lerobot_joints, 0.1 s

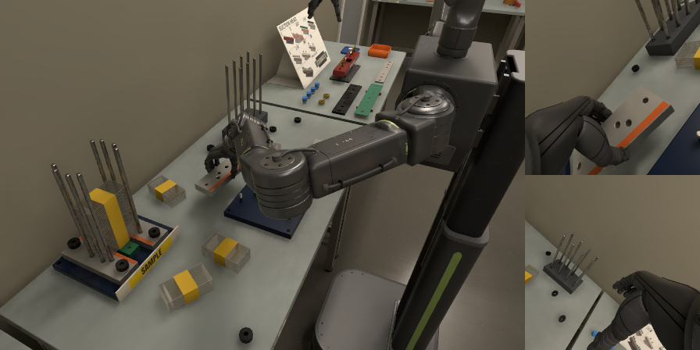R joints 7 122 18 116 109 -65 35, 435 -322 396, 0 0 -100, 100 0 0, 81, tips 13 -10 103, 18 89 104, 3 89 105, -11 90 102, -24 88 86. L joints 80 56 -96 112 48 -56 58, 536 192 83, 0 1 -100, -98 21 0, 45, tips 13 -12 105, 17 -70 105, 3 -70 105, -10 -70 103, -23 -67 91. Torso joints 755. Base. Camera 103 882 691, 33 -72 -61, -91 -42 1
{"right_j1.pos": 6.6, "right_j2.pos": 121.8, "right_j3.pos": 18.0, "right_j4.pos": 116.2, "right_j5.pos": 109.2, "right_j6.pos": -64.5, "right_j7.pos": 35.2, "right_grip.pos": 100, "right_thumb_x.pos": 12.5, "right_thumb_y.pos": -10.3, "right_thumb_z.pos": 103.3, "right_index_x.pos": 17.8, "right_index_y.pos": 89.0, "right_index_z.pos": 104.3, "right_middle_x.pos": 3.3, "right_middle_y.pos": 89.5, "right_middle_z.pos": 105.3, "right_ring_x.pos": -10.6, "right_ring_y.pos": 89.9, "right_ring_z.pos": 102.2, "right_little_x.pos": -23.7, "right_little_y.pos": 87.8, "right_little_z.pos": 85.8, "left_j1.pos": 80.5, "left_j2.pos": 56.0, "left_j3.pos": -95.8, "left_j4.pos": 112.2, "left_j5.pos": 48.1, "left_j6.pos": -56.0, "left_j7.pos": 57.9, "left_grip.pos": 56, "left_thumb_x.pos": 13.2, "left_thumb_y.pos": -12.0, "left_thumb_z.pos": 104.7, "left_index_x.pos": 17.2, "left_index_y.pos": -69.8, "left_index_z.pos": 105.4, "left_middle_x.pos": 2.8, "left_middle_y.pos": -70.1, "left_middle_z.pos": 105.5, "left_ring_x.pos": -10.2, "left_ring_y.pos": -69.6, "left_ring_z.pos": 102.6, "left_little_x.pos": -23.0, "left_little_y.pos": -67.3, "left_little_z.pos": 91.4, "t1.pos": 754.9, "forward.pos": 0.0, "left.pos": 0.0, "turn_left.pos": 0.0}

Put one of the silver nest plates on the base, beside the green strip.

{"right_j1.pos": 6.6, "right_j2.pos": 121.8, "right_j3.pos": 18.0, "right_j4.pos": 116.2, "right_j5.pos": 109.1, "right_j6.pos": -64.6, "right_j7.pos": 35.2, "right_grip.pos": 100, "right_thumb_x.pos": 12.5, "right_thumb_y.pos": -10.3, "right_thumb_z.pos": 103.3, "right_index_x.pos": 17.8, "right_index_y.pos": 89.0, "right_index_z.pos": 104.3, "right_middle_x.pos": 3.3, "right_middle_y.pos": 89.5, "right_middle_z.pos": 105.3, "right_ring_x.pos": -10.6, "right_ring_y.pos": 89.9, "right_ring_z.pos": 102.2, "right_little_x.pos": -23.7, "right_little_y.pos": 87.8, "right_little_z.pos": 85.8, "left_j1.pos": 81.0, "left_j2.pos": 58.0, "left_j3.pos": -96.4, "left_j4.pos": 114.6, "left_j5.pos": 51.6, "left_j6.pos": -51.9, "left_j7.pos": 49.3, "left_grip.pos": 38, "left_thumb_x.pos": 14.2, "left_thumb_y.pos": -49.0, "left_thumb_z.pos": 92.7, "left_index_x.pos": 17.1, "left_index_y.pos": -48.2, "left_index_z.pos": 101.4, "left_middle_x.pos": 3.2, "left_middle_y.pos": -55.6, "left_middle_z.pos": 102.2, "left_ring_x.pos": -9.7, "left_ring_y.pos": -64.6, "left_ring_z.pos": 102.1, "left_little_x.pos": -23.0, "left_little_y.pos": -66.8, "left_little_z.pos": 91.5, "t1.pos": 755.1, "forward.pos": 0.0, "left.pos": -0.1, "turn_left.pos": 0.0}
